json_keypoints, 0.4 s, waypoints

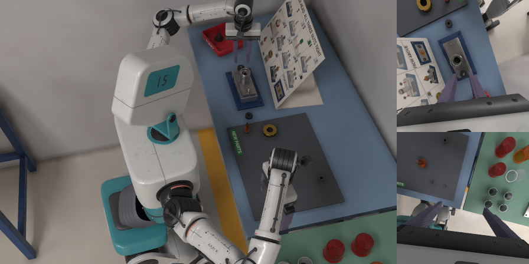R 320 -300 173, 0 0 -100, 0 -100 0, 128. L 479 361 122, 0 -1 -100, -93 36 0, 36. Base. Camera -43 -844 1425, 15 57 -81, 95 -32 -4
{"right": {"points": [319.7, -299.6, 292.9, 319.8, -225.5, 173.0, 319.8, -373.5, 172.9]}, "left": {"points": [478.8, 362.0, 241.8, 452.4, 371.2, 121.8, 504.7, 351.0, 121.9]}, "base": [0.0, 0.0, 0.000]}

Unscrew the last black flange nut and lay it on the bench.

{"right": {"points": [319.5, -299.5, 292.7, 319.5, -225.5, 172.8, 319.5, -373.5, 172.7]}, "left": {"points": [482.8, 371.9, 188.3, 460.7, 390.0, 68.4, 503.8, 354.2, 68.2]}, "base": [-0.1, 0.0, 0.000]}
